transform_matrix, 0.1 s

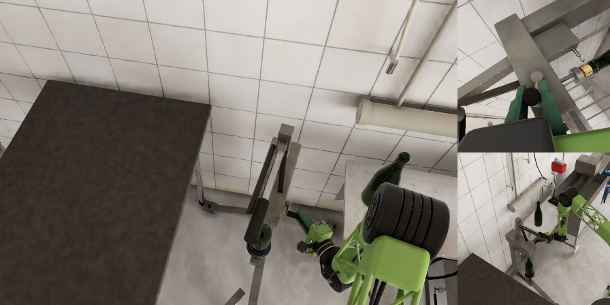R 913 -8 158, 79 58 -19, -27 4 -96, 20. Base. Camera 383 136 1342, 52 9 -85, 17 -99 0
matrix: 0.554 -0.270 0.788 0.913 -0.810 0.045 0.585 -0.008 -0.193 -0.962 -0.194 0.158; gripper: 0.020
base: 0.000 0.000 0.000

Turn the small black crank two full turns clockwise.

matrix: 0.555 -0.256 0.791 0.925 -0.811 0.044 0.583 -0.009 -0.185 -0.966 -0.183 0.170; gripper: 0.012
